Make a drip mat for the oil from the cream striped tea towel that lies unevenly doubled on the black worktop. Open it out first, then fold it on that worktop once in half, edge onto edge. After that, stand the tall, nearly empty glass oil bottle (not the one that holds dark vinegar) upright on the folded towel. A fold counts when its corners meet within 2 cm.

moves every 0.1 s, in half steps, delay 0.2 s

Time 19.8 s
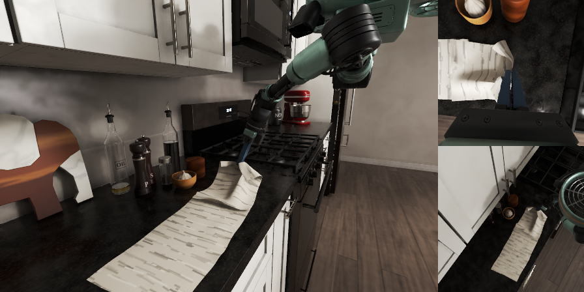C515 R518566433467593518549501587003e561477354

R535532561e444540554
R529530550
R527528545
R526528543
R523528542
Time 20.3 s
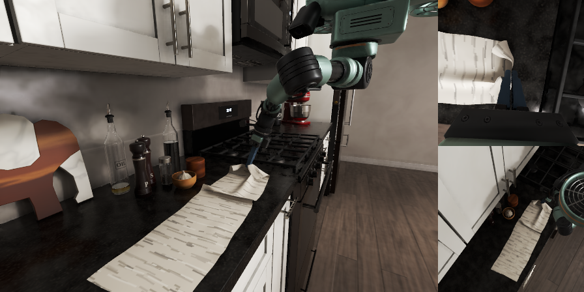C515 R529576452470594516549501587003e542492371

R520524537
R513514522
R505504506
hold
hold
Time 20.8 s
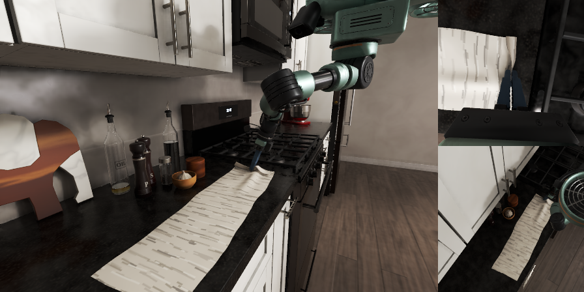C515 R533581460470594516549501587003e538499379

hold
hold
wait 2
R503500505500498500509
R505500511500498500523
R506500513500500500500
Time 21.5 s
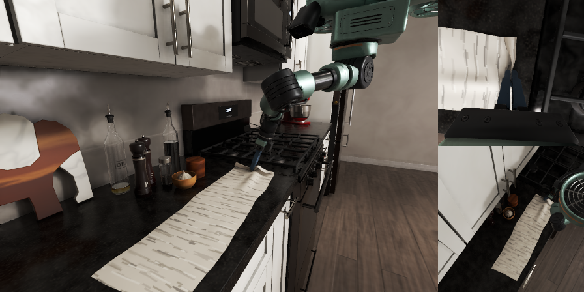C515 R534581460470594516549501587003e537500380

R506498513500500500528
R506484513
R508466512
R506450508499500498500
R503440505497500495500
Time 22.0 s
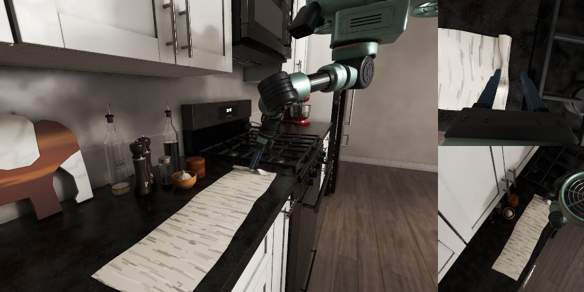C515 R535578463470594516549501587044e536501382

R503446505496500493500
R504460507497500495500
R503478505498500496500
hold
hold
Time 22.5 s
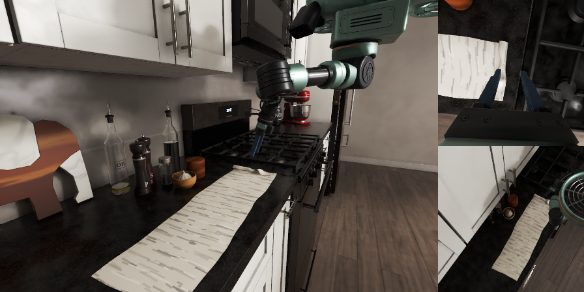C515 R536565465474595514549500587044e534493384

hold
R500500500
R500502496500502500489
R498514479498504496500
R497530459496506493474
R497540445496510491500
R497542441495512489489
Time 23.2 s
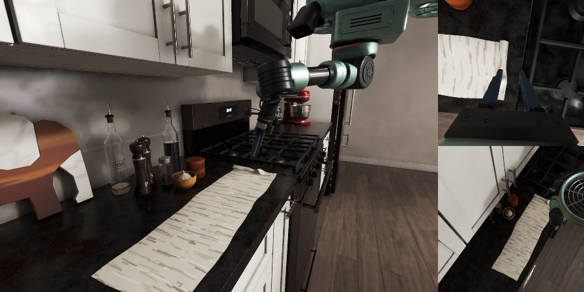C515 R536566463476596514550500586033e535493382

R497540444495510489500
R497536453496508491500
R498532470
R500528487499502498500
R500526496
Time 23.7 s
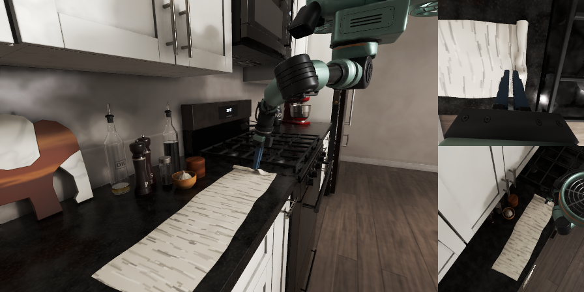C515 R536577449486598511558499582007e543493369

R499526498
R500516500
R503504501500500500513
R505504506
R508502512500500500522
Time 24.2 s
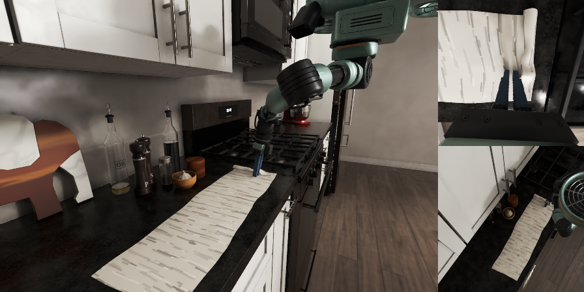C515 R536583447487598511559499581007e544496369

R509502513
R509502513500500500516
R512502514
R509502513500500500516
R510502515
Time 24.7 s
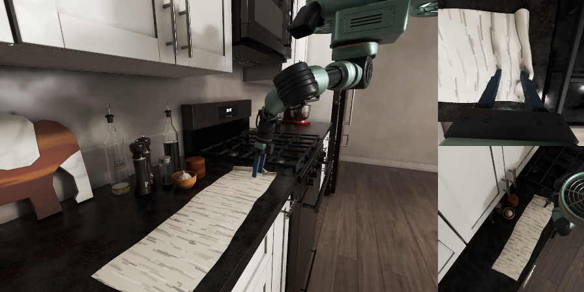C515 R538583450486598511559499581049e543497371

R510502515500500500517
R512502516
R511502513
R506502508
R504498504
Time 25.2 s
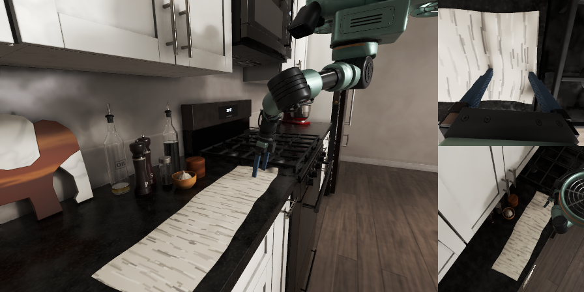C515 R540583454486598511559500581080e540500375

R502476504
R497452508500498500490
R491452522504492507478
R485468537510486515469
R484484539508484516500e482506531
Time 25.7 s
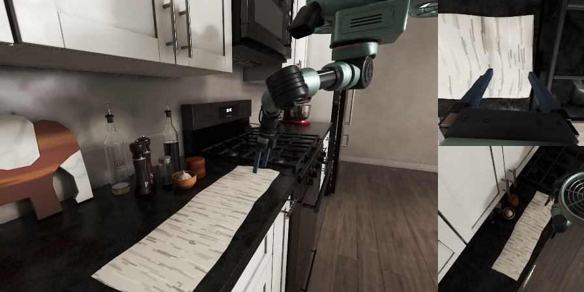C515 R541578455486598511558499581075e539497376

R486492534506488513500
R492496520504494507500
hold
R498500501501500502500
R500500500
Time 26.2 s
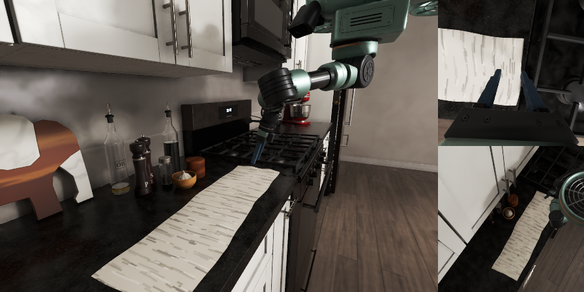C515 R537573463473595514549501587044e536498383

hold
R500502500
R503518505502500504500
R505534511504500507500
R506536513504500509500
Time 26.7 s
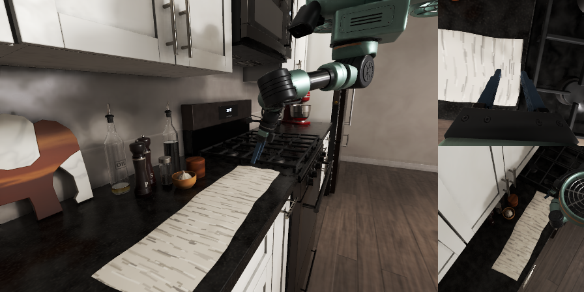C515 R537574464472595515549501587044e536500383

R505532511504500507500
R503528505
R500522500
R500512500
hold
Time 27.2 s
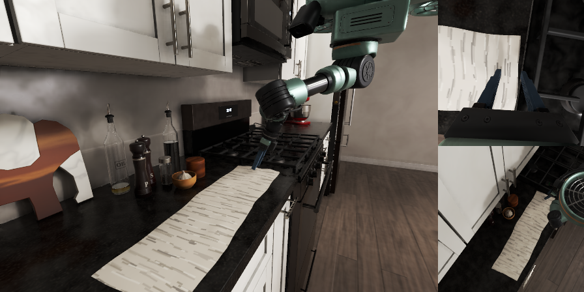C515 R538582466467593517549501587044e536505386

R502504499502500499460
R502504499502500499460
R503504501499500498461
R501504502
hold
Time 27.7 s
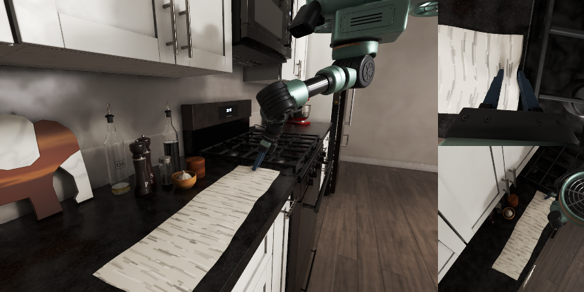C515 R538583466467593518549501587018e536506386

hold
hold
hold
R496494493511500495500
R492484488520500490500
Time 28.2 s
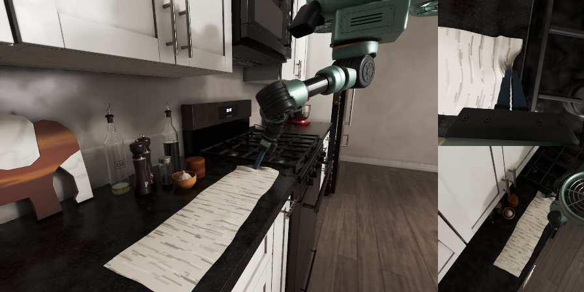C515 R538583466467593518549501587003e536506386

R489474483526500485500
R488468479529502481500
R483470470528502484500
R475476459524500486500
R467484443519500488500
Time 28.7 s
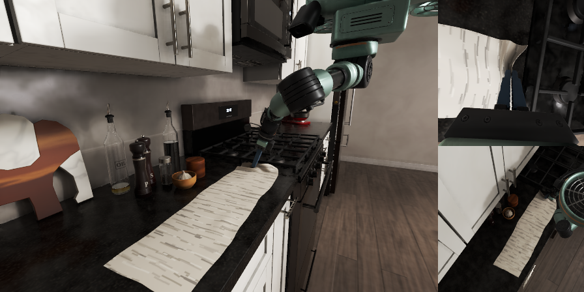C515 R536577462478590537548477585003e545500368

R462490432516502492500
R460492428514502493500
R456492426512500492500
R453494423507498496500
R452494421
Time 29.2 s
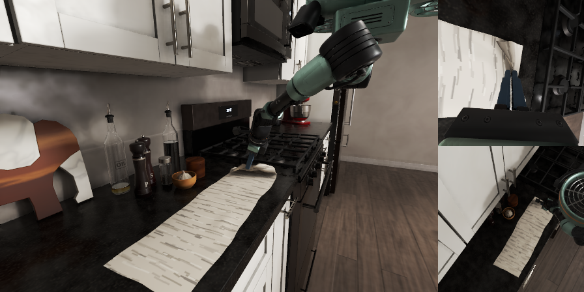C515 R526573444487585551545459579003e561483353

R450498413495500507500
R447500406487500513500
R444502405481498516500
R447506412483498515500
R463526436487500511500
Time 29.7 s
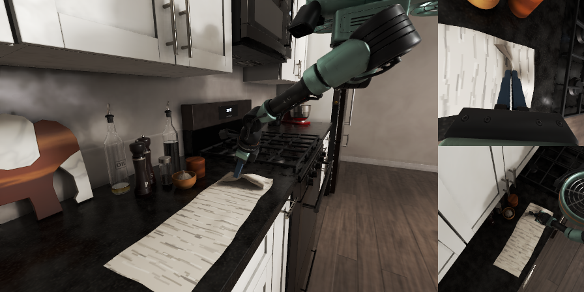C515 R512572420481586548546465581003e572479347

R479546461494500505500
R489548483
R497538495
R499522498498500501500
R504508503
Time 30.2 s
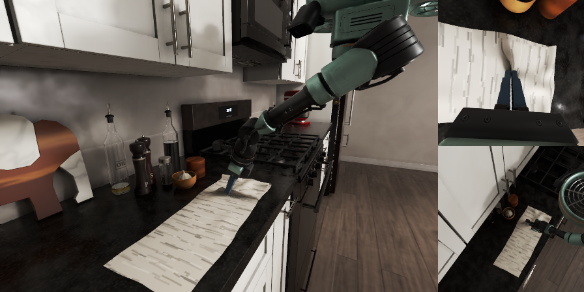C515 R505581408475588541548474584003e573484347

R513508518e493500504
R524508539
R535508556
R541508565
R542508566
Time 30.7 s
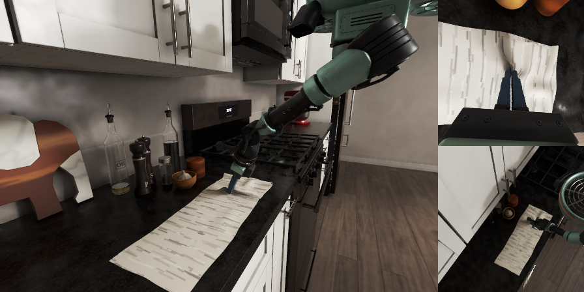C515 R507582413474588540548476584003e571483347

R541508565
R535508556
R526506543
R515506526
R508502512
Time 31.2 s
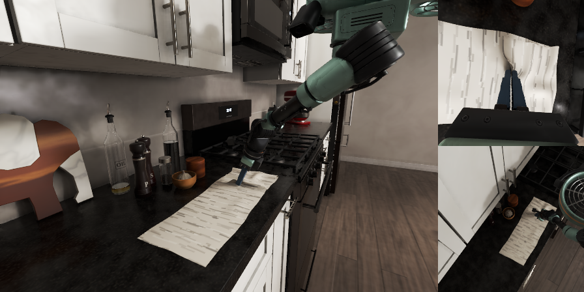C515 R516582428474588540548476584003e567485349

R506482508
R505458506
R496446493
R486448476
R471464450503500501500
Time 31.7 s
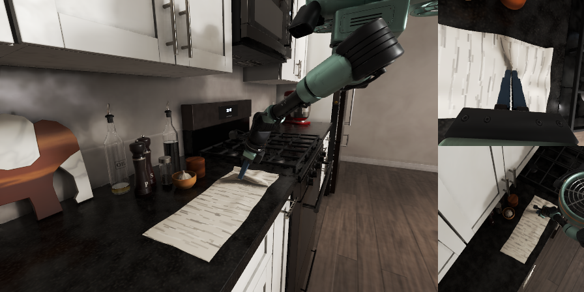C515 R518576431475588540548475584003e567484349

R458480429
R454486420501498502500
R453488418
R454488420499500503500
R454488420500500504500
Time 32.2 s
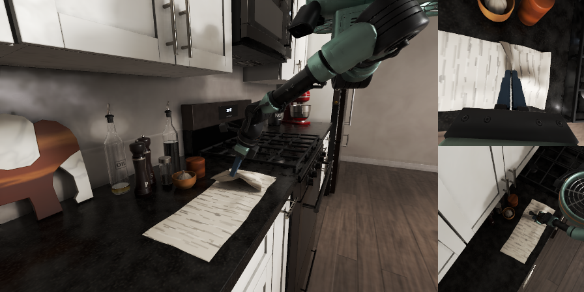C515 R508568414474587541547474584003e574473348

R453488418
R453488418501500502500
R454488420
R454488420
R454488420499498503500
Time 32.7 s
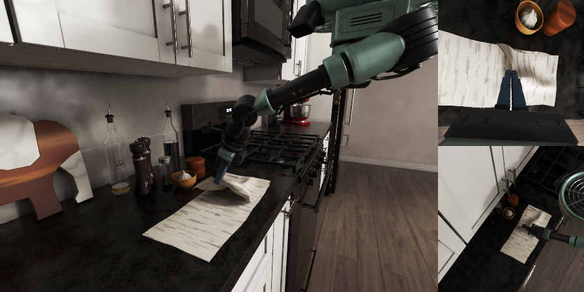C515 R495565391472586542548474584003e580481344

R455490424
R463492434
R471492450501500502500
R485496474
hold
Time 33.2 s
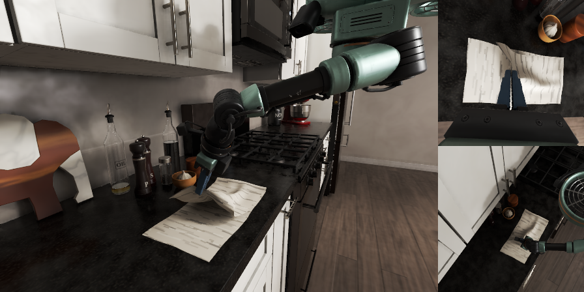C515 R483561370470585543548474584003e575488346

R500500500
hold
hold
hold
hold
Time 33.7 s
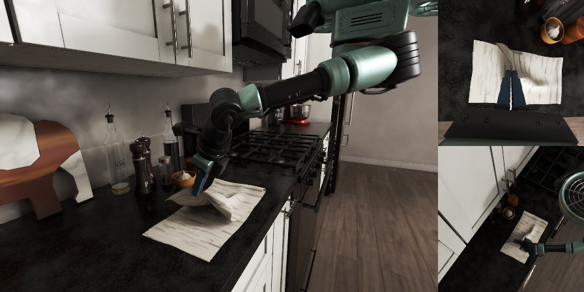C515 R483561369470585543548475584003e575489346

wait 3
R482500487500498500500
R466502472500496500500
R466516468
R471532470500498500500
R479544472
R485552474
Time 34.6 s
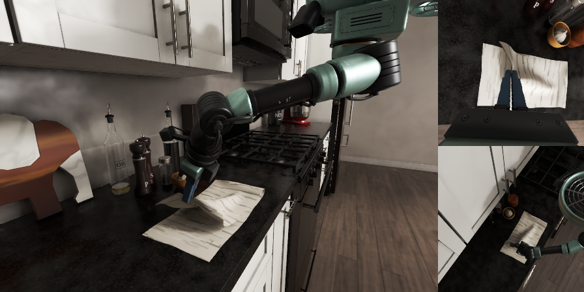C515 R477564364470585543547474585003e569491348

R488552477
R490548480
R492542484497498499500
R495536489
R496522493
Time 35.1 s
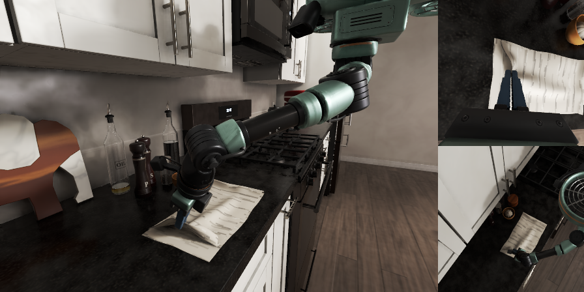C515 R473577358469585543546474585003e561501354

hold
R500500500
hold
R499500498500500500510
R497500495
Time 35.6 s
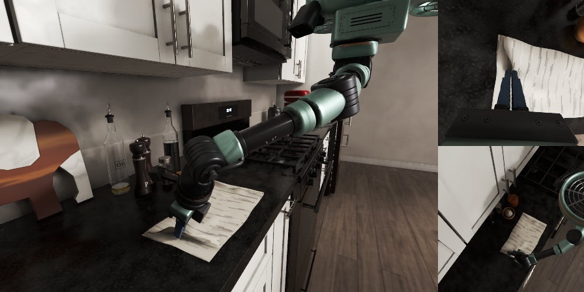C515 R472581356469586542546475585003e559504357

R496500491500500500522
R493500486
R491496487500500500518
R492480488
R493462490
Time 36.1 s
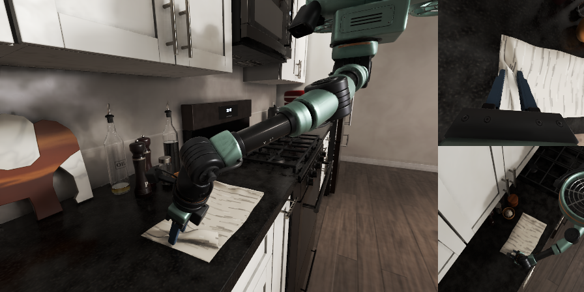C515 R471580354469586542546475585040e555505360

R497448495493500504500
R502442504488500508500
R506438508483500511500
R505436511478500513500
R506444513477500512500
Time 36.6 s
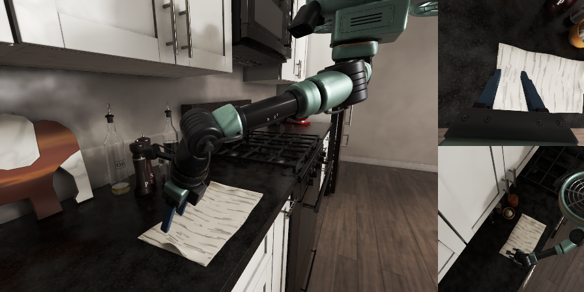C515 R470568353466587536546482587044e560498354

R506458513482502509500
R504476507490502507500
hold
R500500500500500500500
R499500503
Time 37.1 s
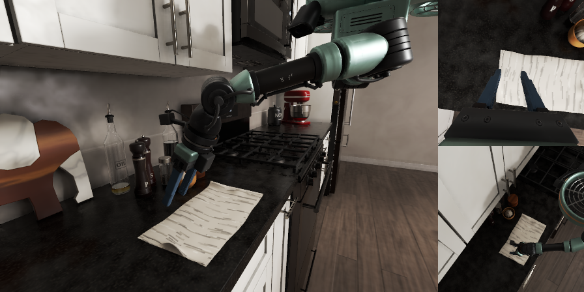C515 R472557355458588522547501588044e571484347

hold
hold
R491484513504500507500
R479460530510502515500
R468438547513502522500
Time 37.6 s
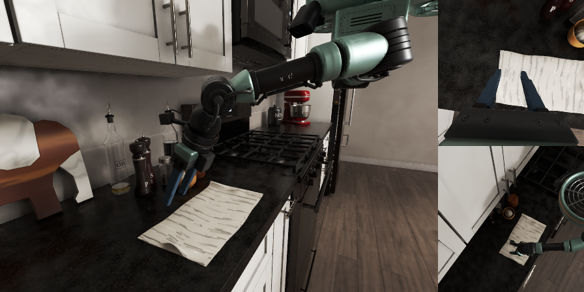C515 R471556357457587523547501588044e572483347

R458426559517502530500
R454424565518504531500
R452428571519504533500
R443436579519500533500
R434442587518498531503
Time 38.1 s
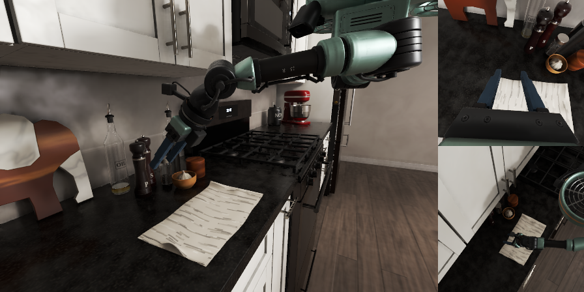C515 R460537373436568536550501587044e575485346

R427450596517496530500
R426460597517494530500
R427464596515494530500
R432468592514496529500
R443474575514496524500
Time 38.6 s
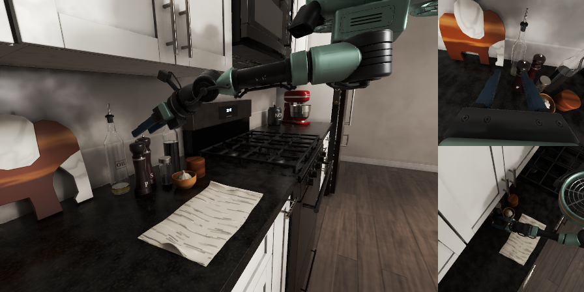C515 R440523399419541542546501589047e563486352

R458480554511496517500
R475488530505498511500
R491496509
hold
hold
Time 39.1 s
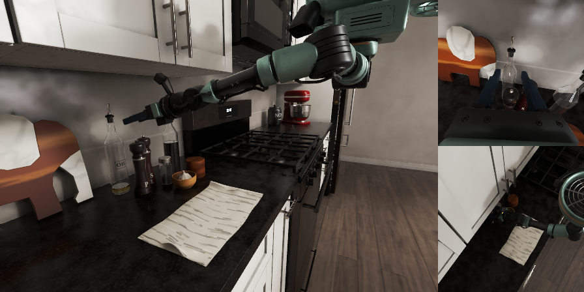C515 R430519412413526543544500590047e553483359

R476506510
R451510522
R436518529
R430518530
R439518526
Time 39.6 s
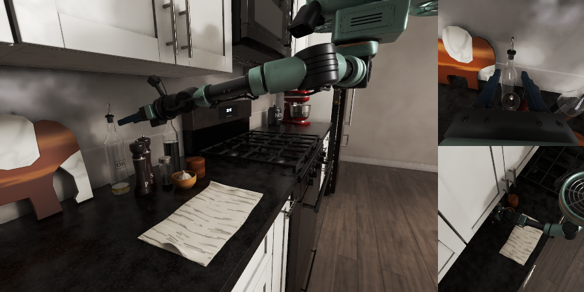C515 R423520415413526543544500590047e550489362

R451516522
R456512520
R460512518
R463512516
R468510516
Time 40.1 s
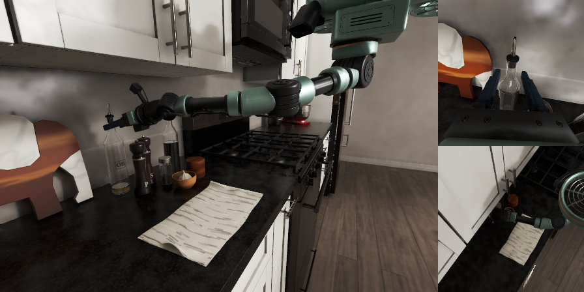C515 R407525422414526543545500590047e537505383

R481508512
hold
hold
R501498497500498500460
R499498498500500500460
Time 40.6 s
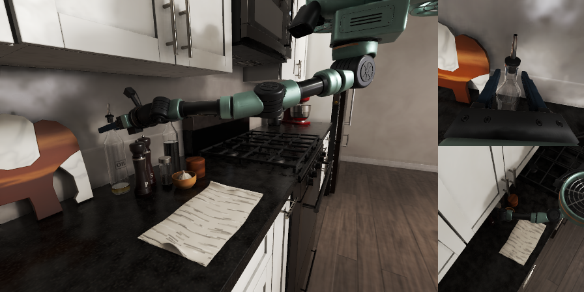C515 R403526425413526543544500590047e533505392

R500500500500500500460
R501502502500500500469
hold
hold
hold
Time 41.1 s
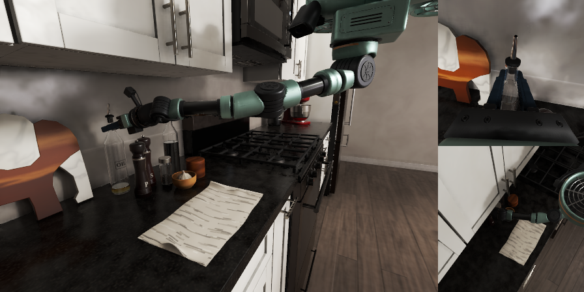C515 R403526424413526543544500590024e533505392

hold
R499488498
R499476498
R500466500
R501468502
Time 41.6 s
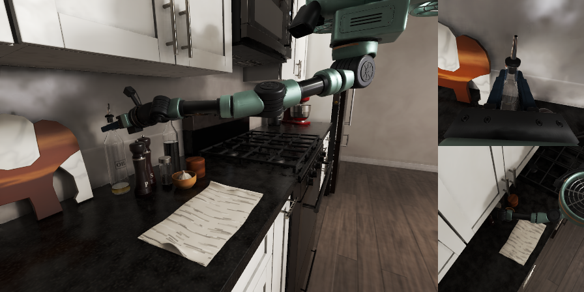C515 R403524424413526543544500590024e533504391

R501478502
hold
hold
hold
R502496499
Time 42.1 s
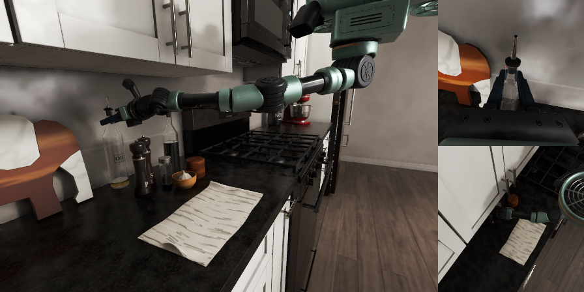C515 R403520425413526543544500590024e533502390

R503496483
R506494454500498500500
R512492425
R515490410498498501500
R530492407
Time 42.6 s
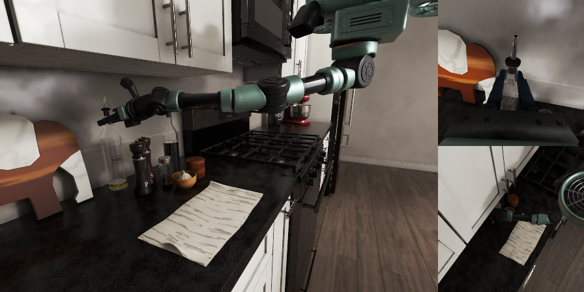C515 R404520418413526542543500590024e534502388

R549494413501500502500
R570496421501504502500
R587494432501506502500
R599496448500508500500
R607498464500510500500
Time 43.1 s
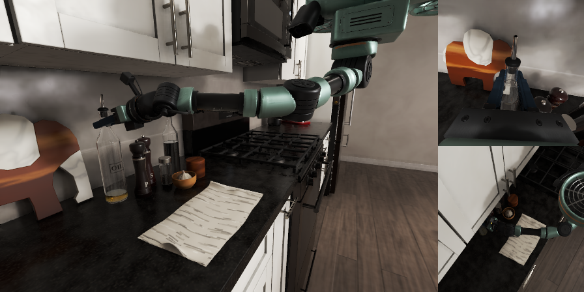C515 R417519394413526542544500590024e545505370

R612498478500510500500
R615498488501510502500
R615500494501510502500e602516458
R616500496500508500500e602514467
R614498495500508500500e602522481
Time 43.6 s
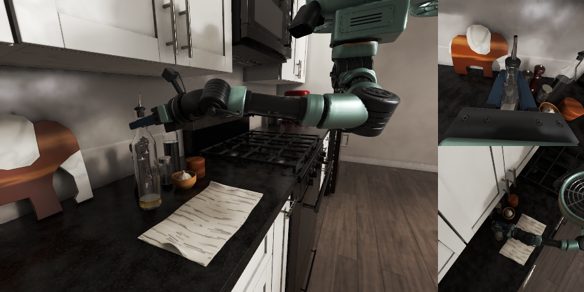C515 R450519385417526549551500586024e578511349

R612498496503510501500e598524491
R601502497503508501500e588526501
R583508497500506500500
R564512497
R550518497
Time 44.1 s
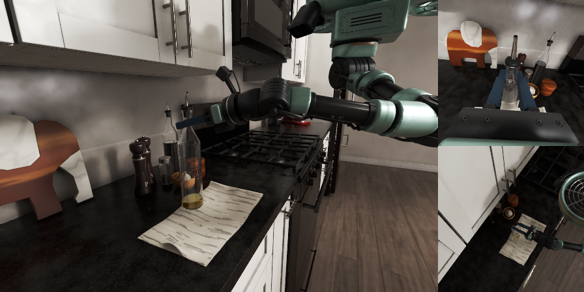C515 R477520384420526554555500583024e600516346

R534516501
R514506502
R503500501500502500500
hold
hold
